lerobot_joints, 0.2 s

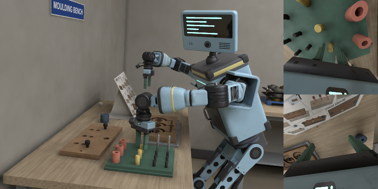R joints 139 76 -98 112 -79 101 -121, 421 -409 171, -1 1 -100, -37 -93 0, 110. L joints 123 56 -106 83 -86 80 -119, 556 408 33, 0 1 -100, 58 -82 0, 36. Torso joints 409. Base. Camera 742 1669 519, -13 -97 -19, -99 12 6
{"right_j1.pos": 139.0, "right_j2.pos": 75.9, "right_j3.pos": -97.8, "right_j4.pos": 112.3, "right_j5.pos": -78.8, "right_j6.pos": 101.3, "right_j7.pos": -121.2, "right_grip.pos": 100, "left_j1.pos": 122.7, "left_j2.pos": 56.5, "left_j3.pos": -105.8, "left_j4.pos": 83.5, "left_j5.pos": -85.6, "left_j6.pos": 80.1, "left_j7.pos": -118.7, "left_grip.pos": 32, "t1.pos": 409.1, "forward.pos": 0.0, "left.pos": 0.0, "turn_left.pos": 0.0}

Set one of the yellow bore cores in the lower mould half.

{"right_j1.pos": 139.0, "right_j2.pos": 75.9, "right_j3.pos": -97.8, "right_j4.pos": 112.3, "right_j5.pos": -78.8, "right_j6.pos": 101.3, "right_j7.pos": -121.2, "right_grip.pos": 100, "left_j1.pos": 122.8, "left_j2.pos": 56.5, "left_j3.pos": -105.8, "left_j4.pos": 83.5, "left_j5.pos": -85.7, "left_j6.pos": 80.1, "left_j7.pos": -118.7, "left_grip.pos": 0, "t1.pos": 409.2, "forward.pos": 0.0, "left.pos": 0.0, "turn_left.pos": 0.0}
